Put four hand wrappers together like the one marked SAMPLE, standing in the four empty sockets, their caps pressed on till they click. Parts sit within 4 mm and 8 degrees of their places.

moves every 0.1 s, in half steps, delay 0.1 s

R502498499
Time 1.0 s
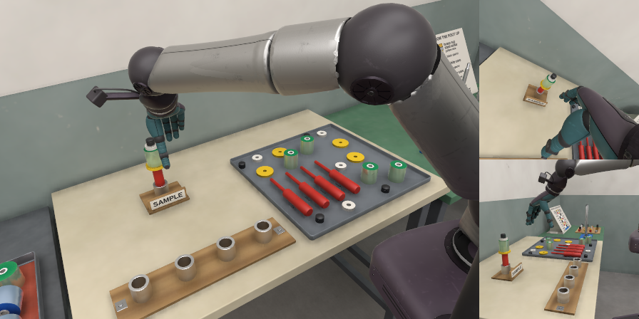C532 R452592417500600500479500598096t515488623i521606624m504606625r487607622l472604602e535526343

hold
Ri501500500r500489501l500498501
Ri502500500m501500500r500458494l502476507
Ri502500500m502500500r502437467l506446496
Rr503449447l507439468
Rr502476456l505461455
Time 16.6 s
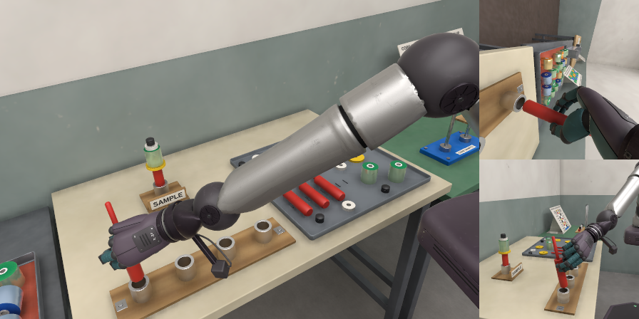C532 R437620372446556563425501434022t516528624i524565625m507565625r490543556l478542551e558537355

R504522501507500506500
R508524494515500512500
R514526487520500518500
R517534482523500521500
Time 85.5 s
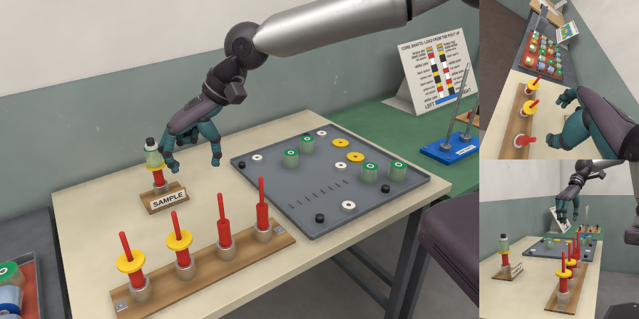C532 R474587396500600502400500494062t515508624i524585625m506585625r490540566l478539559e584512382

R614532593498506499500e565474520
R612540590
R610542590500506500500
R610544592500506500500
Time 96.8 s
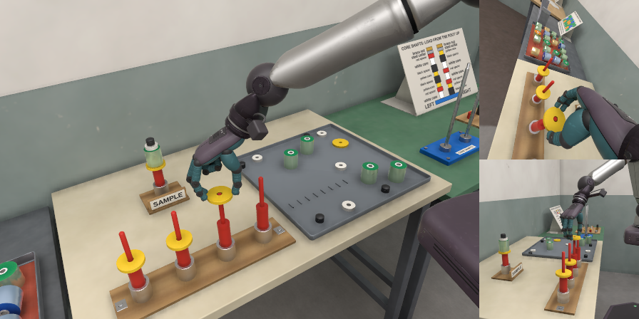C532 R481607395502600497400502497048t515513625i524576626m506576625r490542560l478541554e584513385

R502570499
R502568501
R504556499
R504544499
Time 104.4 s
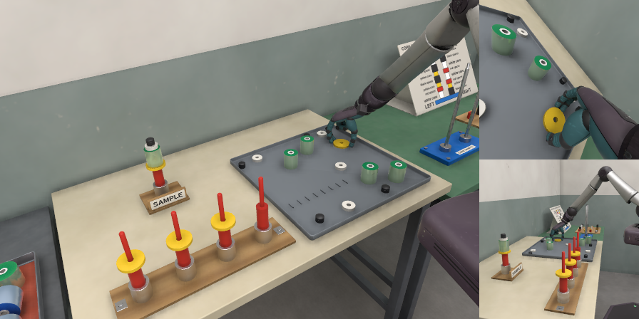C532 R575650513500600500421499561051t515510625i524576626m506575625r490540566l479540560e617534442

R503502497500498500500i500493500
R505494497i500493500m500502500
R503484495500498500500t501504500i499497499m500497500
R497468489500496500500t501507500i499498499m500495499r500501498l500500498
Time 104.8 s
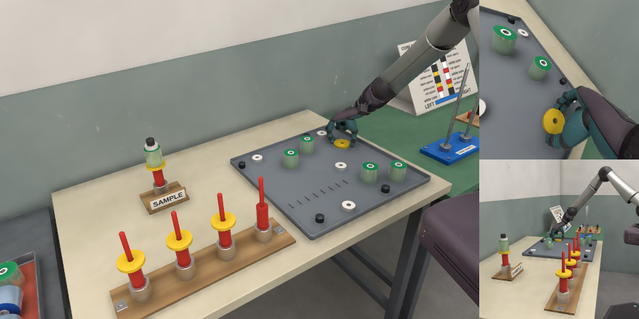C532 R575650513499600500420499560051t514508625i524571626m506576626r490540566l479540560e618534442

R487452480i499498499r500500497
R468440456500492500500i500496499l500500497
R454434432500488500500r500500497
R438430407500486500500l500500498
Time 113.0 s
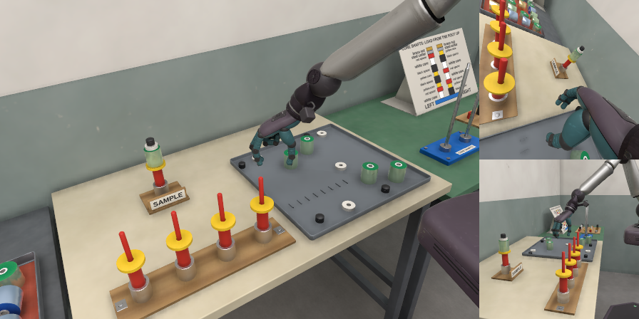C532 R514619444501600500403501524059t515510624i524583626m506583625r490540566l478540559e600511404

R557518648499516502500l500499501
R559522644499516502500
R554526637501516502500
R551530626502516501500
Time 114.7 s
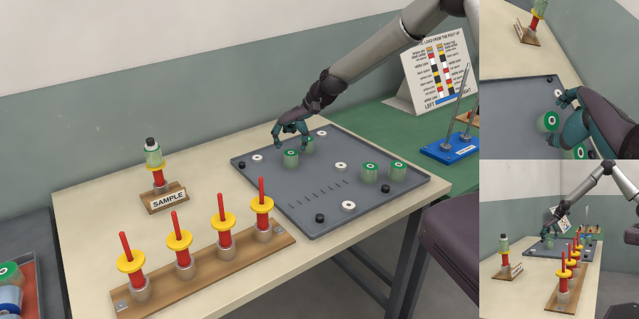C532 R529635485500600500408500539056t515512624i524583626m506582625r490540566l478539560e603525429

R504540501t500499500r500500501
R504540501r500500501
R504534499m500501500
R503526497
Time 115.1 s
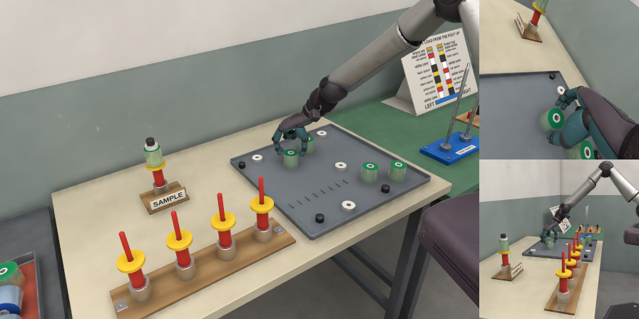C532 R530641485500600499408501539053t515513624i524581626m506581625r490540566l479539560e603528433

R501516496
hold
R502504499
hold
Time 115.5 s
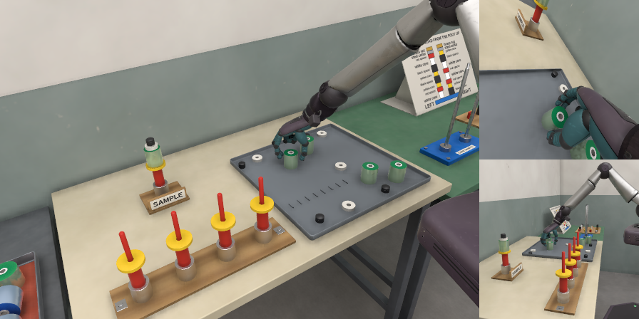C532 R530644485500600500408500539054t515513624i524581626m506581625r490540566l479539560e603530435

hold
hold
Rt500505500i500495500m500495500
hold
R502498499502498501500t500505500i500495500m500495500
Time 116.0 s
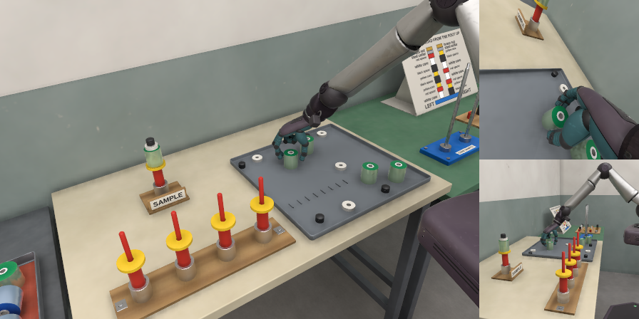C532 R530644485500600500408500539049t515515624i524579626m506579625r490540566l479539560e603530435

Rt500504500i500494500m500495500
Rt500504500i500494500m500495500
R502500499500498500500i500494500m500495500
Rt500499500i500498500m500499500
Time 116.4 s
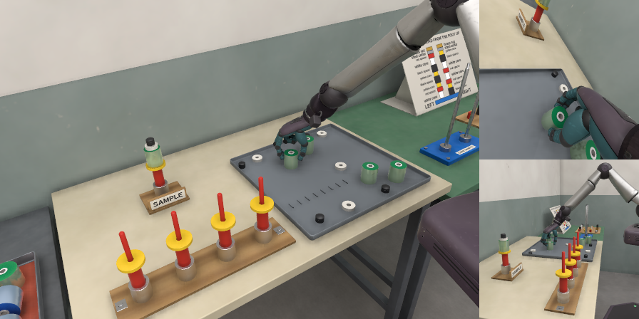C532 R530644485500600500408500538040t515518624i524573626m506573625r490540566l479539560e604530435

R502498499t501509499i499495499m500496499r500500499l500500499
R502492499t501520496i499491498m500492497r500500497l500500497
R501482498t502527493i498487497m500489496
R492464490499498502500r500500497l501500497
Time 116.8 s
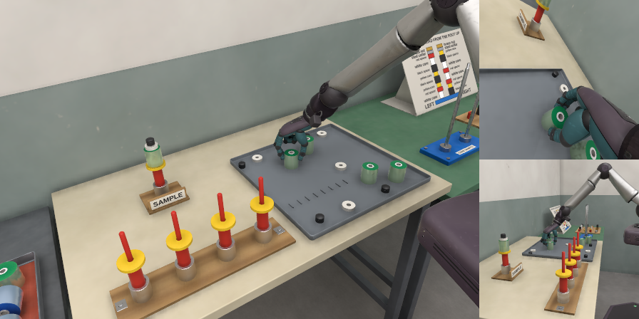C532 R530644485500600500407500538037t515520624i524572626m506572625r490540564l479539558e604530435

R483450477499496502500t502523495m499489497r500500497l501501497
R465438451500494500500t502518496i499489497m499491497r500500497
R446434430500492500500t502521495i499488497m500490497r500500497l500500498
R428432406500490500500t502524494i499486497m500489497r500500497l500500498
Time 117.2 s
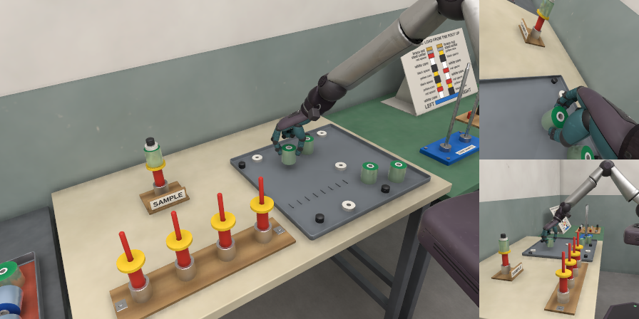C532 R527637481500600500407500536036t515520624i524572626m506571625r490540561l479540554e603527432

R418434397500490500500t502526493i498485497m500488497l500500498
R414438390500490500500m500488496r500501498l500501498
R413442385500488500500
R411444383500488500500r500501499l500501499
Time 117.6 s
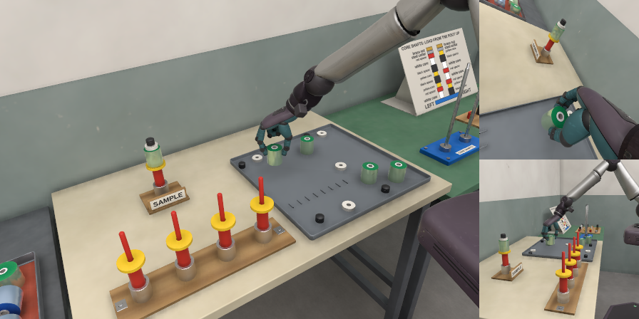C532 R514627466500600500405500531036t515520624i524571626m506571625r490540558l479540552e597520420

R411444383500488500500e452476417
R409444382500488500500m499488496r499501499l500501499
R409444382500488500500
R409444382500488500500
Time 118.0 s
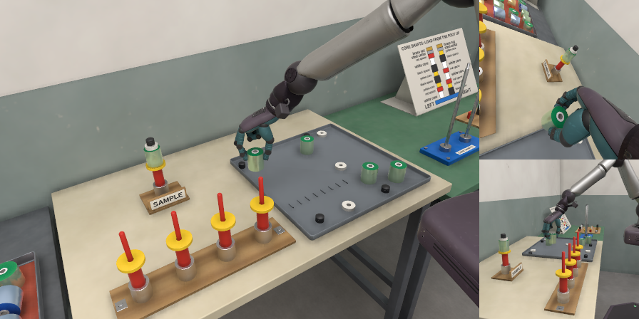C532 R500619448500600500403500524036t515520624i524571626m506571625r490541557l478541551e590516408

R411444383499488502500r500502499
R413444383500488500500
R415444386500490500500
R415446386500490500500
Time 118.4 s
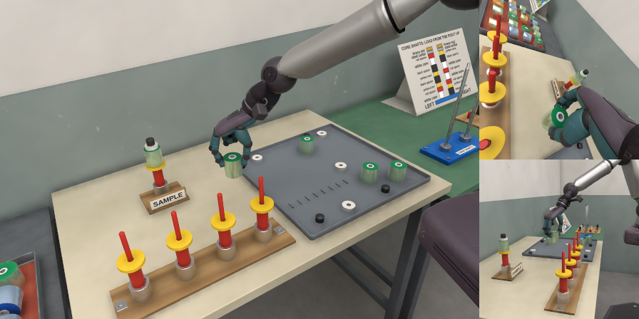C532 R486611430500600500402500518036t515520624i524571626m506571625r490543556l478542551e584515397

R412448387501490502500
R411448385501488502500
R409448382501488502500
R409448382500488500500
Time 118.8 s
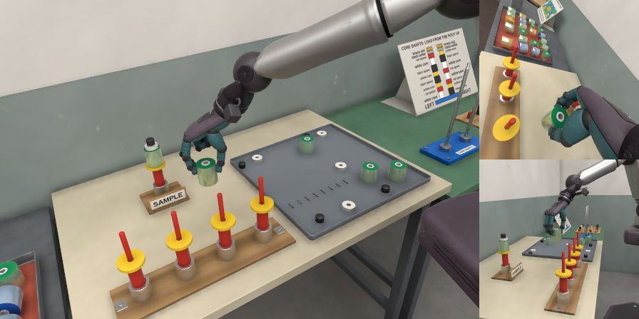C532 R472603413500600500401500513036t515520624i524571626m506571625r490543556l478542551e579516388

R409448382500488500500
R408444386500488500500
R408444386499488502500
R408448386499490502500
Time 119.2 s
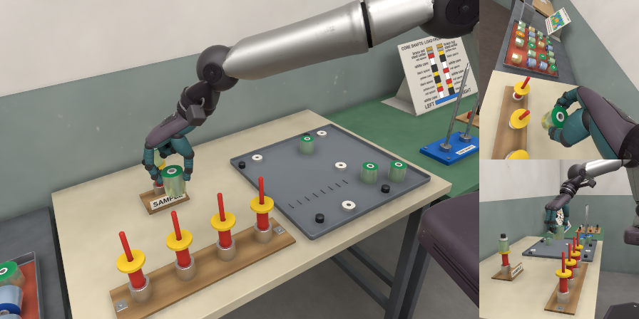C532 R457595395500600500400500506036t515520624i524571626m506571625r490543556l478542551e571521381

R412456387499490502500
R420468396500490500500
R434484408500492500500
R452504433500494500500
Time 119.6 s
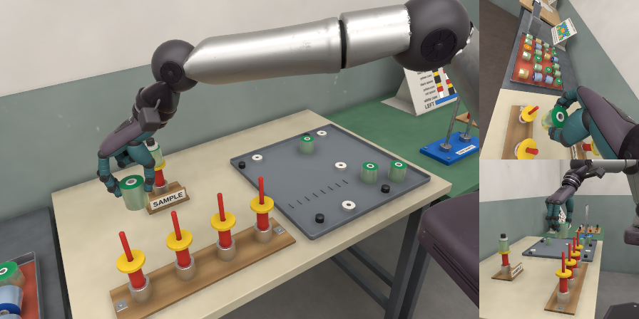C532 R444588378500600500400500500036t515520624i524571626m506571625r490543556l478542551e561530375

R470522457499496502500
R485528477
R494526490
R499518496
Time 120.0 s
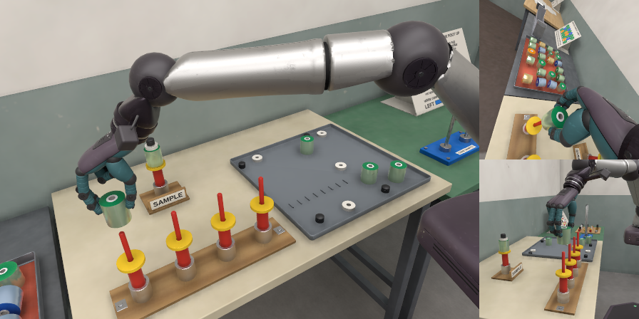C532 R438592371500600500400500498036t515520624i524571626m506571625r490543556l478542551e555537372

hold
R502506501
hold
R502502501
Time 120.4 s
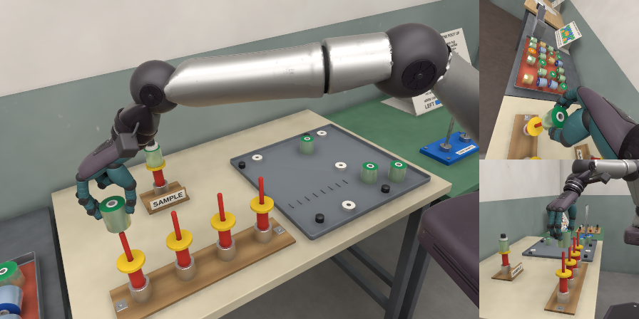C532 R438593371499600500400499498036t515520624i524571626m506571625r490543556l478542551e555538372

R502502501
hold
hold
hold
hold
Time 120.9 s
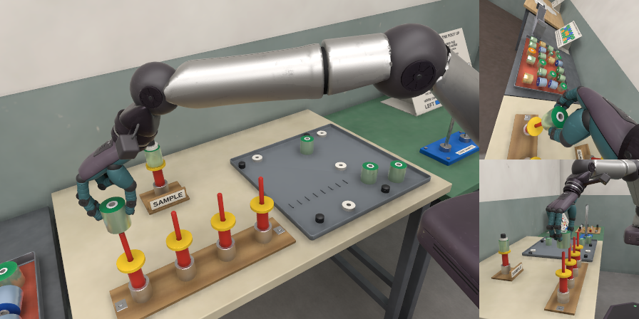C532 R438594371499600500400499498036t515520624i524571626m506571625r490543556l478542551e555538372

R504498499
R504502499
R502510499498500499500
R500516500496500499500
R500518500e490516497
R502516501
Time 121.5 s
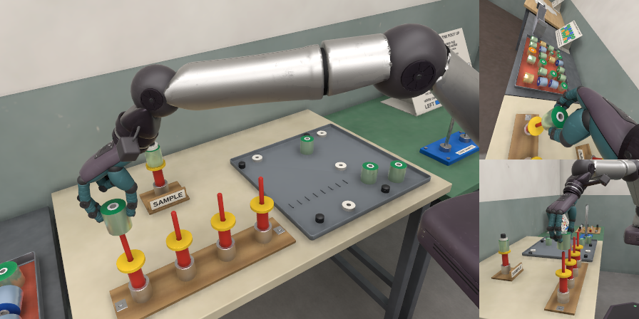C532 R438596371500600499400500498036t515520624i524571626m506571625r490543556l478542551e554538372

R502514499
R502510499
R502508499
R502506499
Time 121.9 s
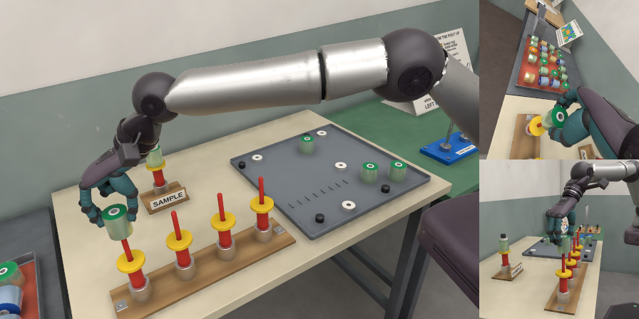C532 R438598371500600498400500498036t515520624i524571626m506571625r490543556l478542551e554539372

hold
hold
hold
hold
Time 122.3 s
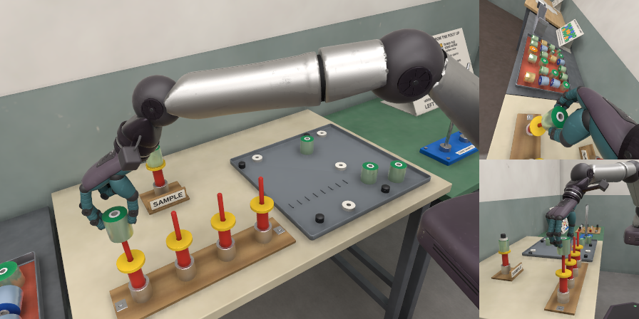C532 R438599371500600498400500498036t515520624i524571626m506571625r490543556l478542551e554539372

hold
hold
R504496501
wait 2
R504516501
R502536501
R502560501
R502574501
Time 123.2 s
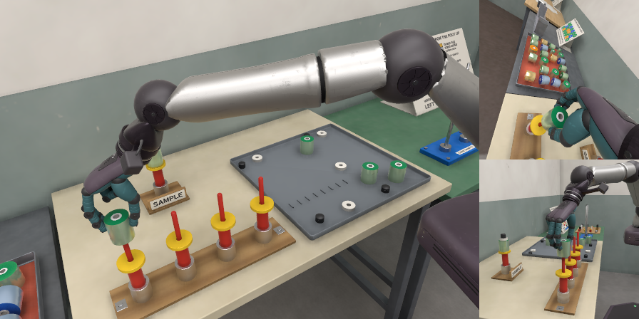C532 R438602371500600498400500498036t515520624i524571626m506571625r490543556l478542551e554539372

R502572501t501526493i498485496m500489497
R504562501
R504544499
R504526499
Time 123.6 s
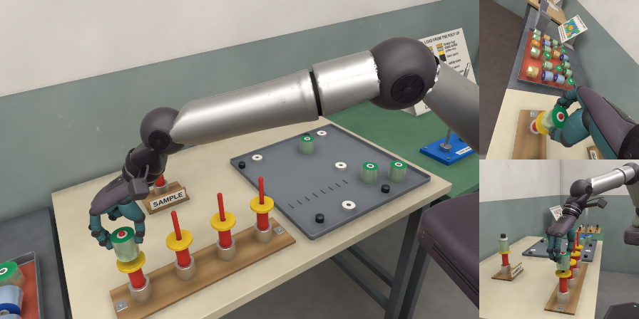C532 R438613371500600498400500498036t514520624i523571626m506571626r490543556l478542551e552542372

R502514499
hold
hold
hold
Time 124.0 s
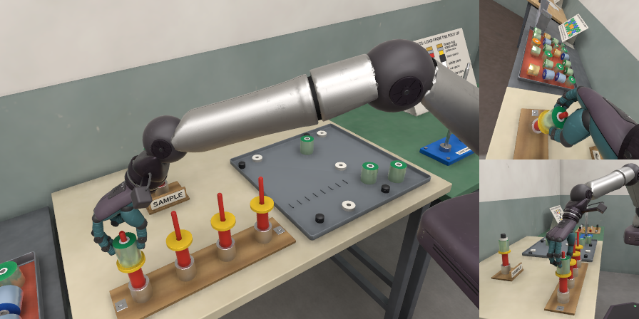C532 R438616371500600498400500498036t514520624i523571626m506571626r490543556l478542551e552543372

hold
Rt501514497i499492498m500494498
Rt501500500i500499500m500499500
R504496501t500498500i500502500m500502500
R504492501t500496500i500504500m500504500
R504482499t500492500i500511500m500511500r500499502l500499501
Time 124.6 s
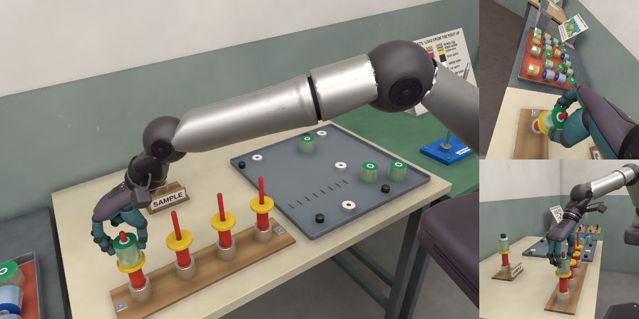C532 R438616371500600498400500498039t514518624i524572626m506572626r490543556l478542551e552543372

R504466499r500500504l501498505
R504440501t501496500i500506500m500505500r500499503l500499504
R509416506t501500500i500501499r500498506l500499503
R524392517i500499499l500499504
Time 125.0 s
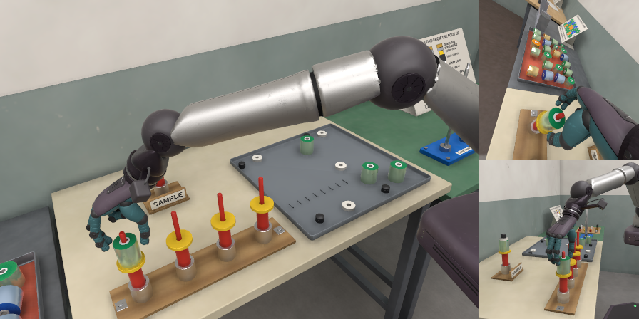C532 R438612371500600498400500498056t514511624i524582626m506582626r490542559l478540554e552541372

R545382527500498500500r500500503l501499504
R575390543r500500502l501500504
R602412559r500500502
R620444570501498498500
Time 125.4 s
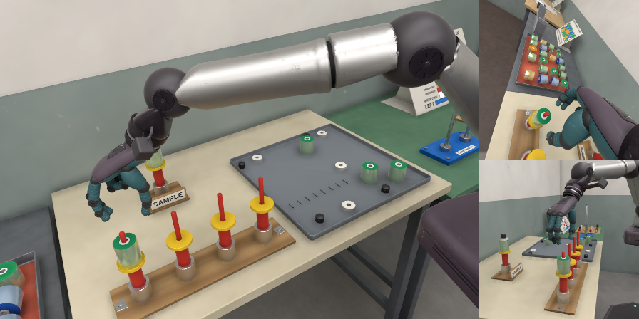C532 R443595374500600498400500498055t515512624i524581625m506582626r490541564l479539559e559533374

R627472574501496498500e600412527
R633498577r500500501e600424529
R634514580e597434530
R636524580500498500500e597444532
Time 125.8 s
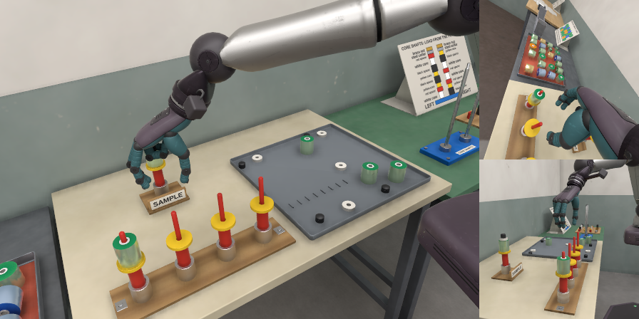C532 R461589386500600498400500496055t515512624i524581625m506582626r490540566l479539560e575518379

R636528578
R636530580502496501500
R635532582
R636532580
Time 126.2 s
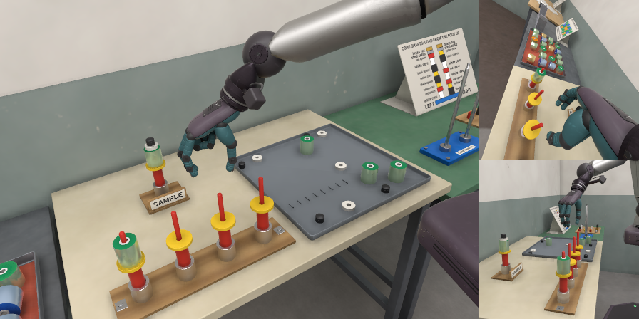C532 R482593398500600498400500495055t515512624i524581625m506582626r490540566l479539560e590509384

R636532578501498498500
R637532576501498498500
R635530576
R635530576500496500500
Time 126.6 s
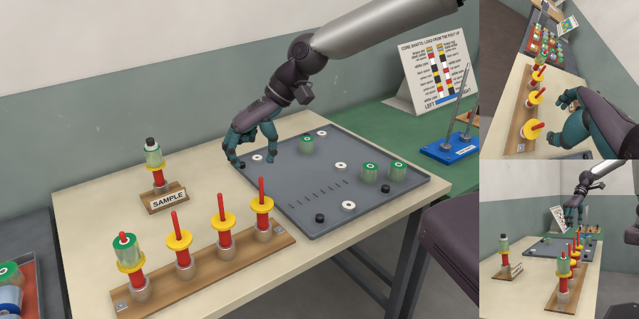C532 R502598411500600499400500494055t515512624i524581625m506582626r490540566l479539560e603505387

R635530576
R636532578
R636532580
R636536578501498498500e524498502
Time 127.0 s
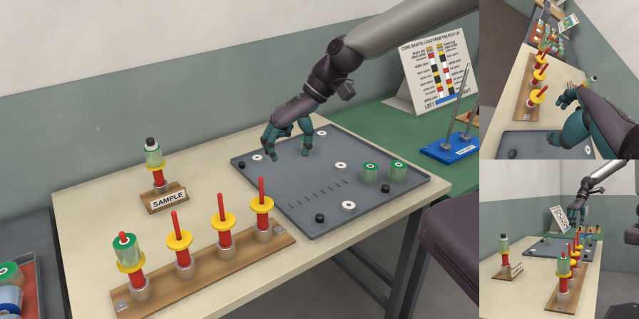C532 R523603423500600499400499492055t515512624i524581625m506582626r490540566l479539560e612503388

R636536578501496498500
R635536576
R633536577502496501500
R634536578
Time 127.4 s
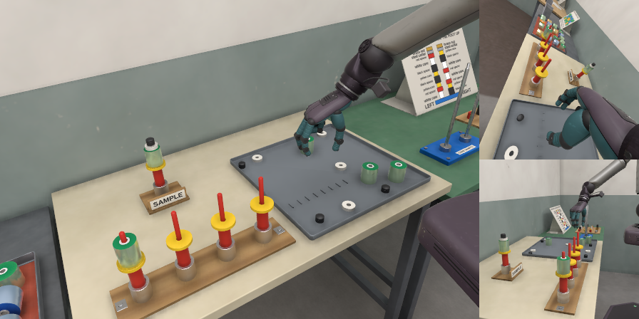C532 R544609436500600499400500491055t515512624i524581625m506582626r490540566l479539560e616503389

R634538578
R634542578500498500500
R629550576
R616560569
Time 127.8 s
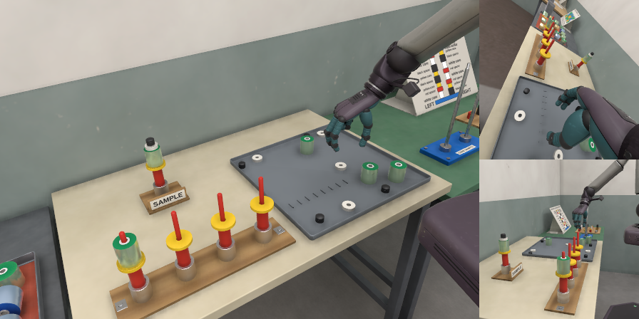C532 R564615448499600500401499490055t515512624i524581625m506582626r490540566l479539560e617504395

R602570559501498498500
R576574541
R549572526
R528560512502498501500e494526554
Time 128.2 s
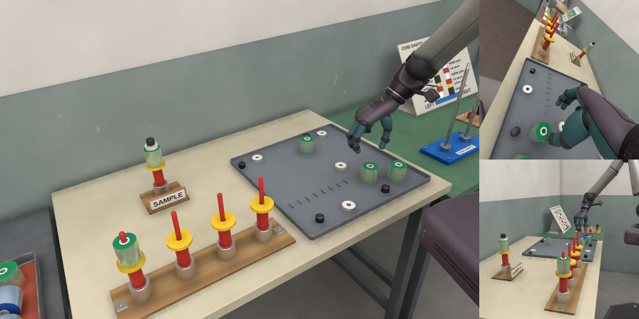C532 R580625458500600500401500489055t515512624i524581625m506582626r490540566l479539560e618508407

R514546504e493520540
R506532502
R502520501
hold
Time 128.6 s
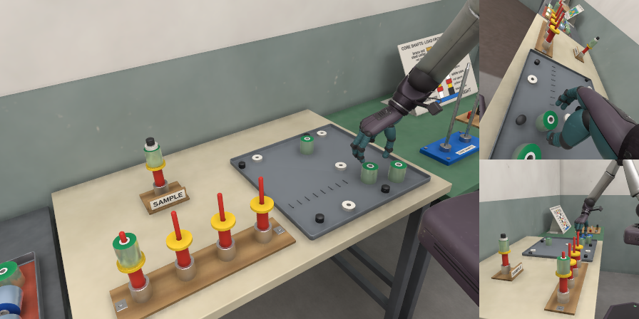C532 R583633460500600500401500488055t515512624i524581625m506582626r490540566l479539560e618511415

hold
R501502498
hold
hold
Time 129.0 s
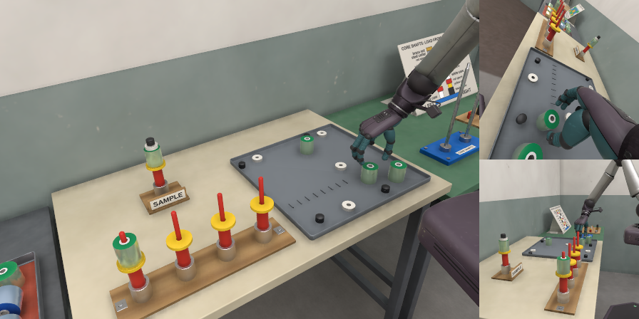C532 R583634460500600500401500488055t515512624i524581625m506582626r490540566l479539560e617512416

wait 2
R502498499
R501502498
R500512500
R498524499
R498536501
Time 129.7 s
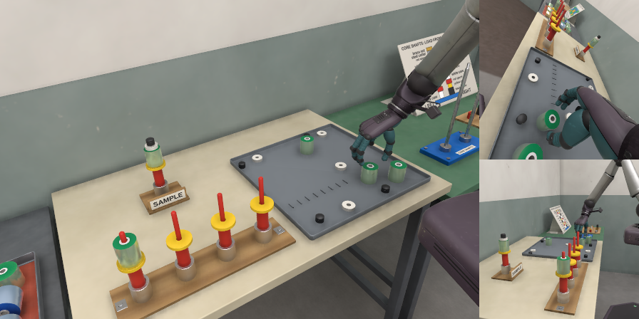C532 R583635460500600500401500488055t515512624i524581625m506582626r490540566l479539560e617512416

R498540501
R498538501
R500530500
R502520499
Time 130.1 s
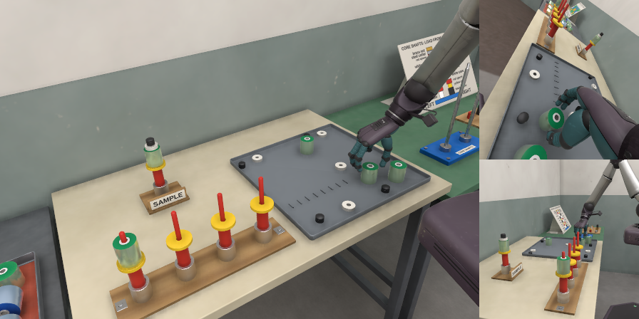C532 R583641461500600500401500488055t515512624i524581625m506582626r490540566l479539560e617515421

R502512499500500500500
hold
hold
hold
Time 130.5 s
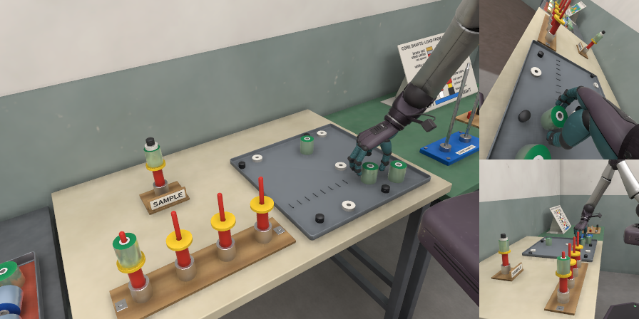C532 R583644461500600500401500488055t515512624i524581625m506582626r490540566l479539560e617517423

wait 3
R501500498
hold
hold
R501498496t500505500i500495500m501494499
R503498495
R503496495500498500500t500505500i500495500m500495500
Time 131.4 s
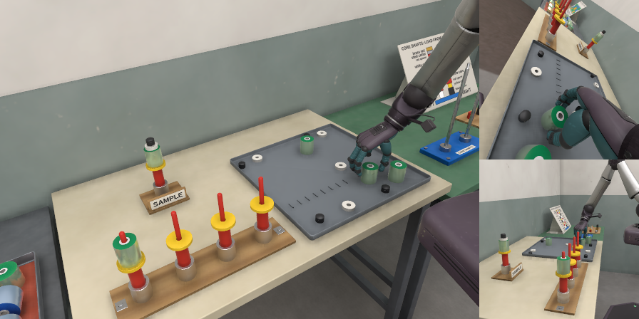C532 R583644460500600500401500488050t515514624i524579625m506578625r490540566l479539560e617517424

R503498497t500504500i500496500m500495500
Rt500504500i500496500m500495500
R501500498500498500500t500504500i500496500m500495500
Rt500499500i500496500m500501500
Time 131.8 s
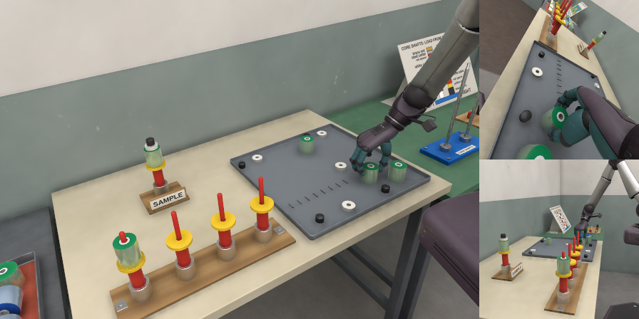C532 R583644460500600500401500487040t515518625i524574625m506573625r490540566l479539560e617517423

R502498499500498500500i500496500m500501500
R502490499t500506499i500499500m500497499
R501480498t501517497i499496499m500491498r500500497l500500497
R492464492t501518497i499496499
